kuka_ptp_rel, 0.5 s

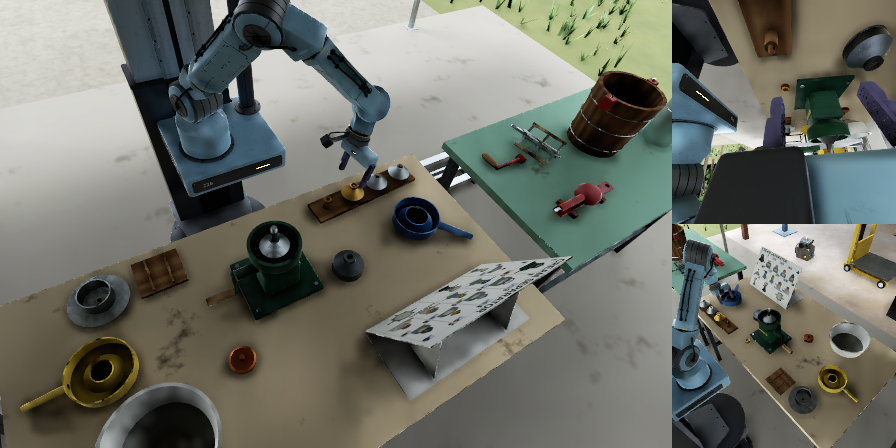R joints -21 36 35 109 -58 72 -42, 405 284 189, 5 -31 -95, 99 17 0, 72. Torso joints 455. Base. Camera 1032 -191 973, -48 36 -80, 50 86 9

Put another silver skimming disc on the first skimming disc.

PTP_REL {A1 -14.82, A2 12.76, A3 -1.55, A4 -12.18, A5 -2.92, A6 3.18, A7 9.55}
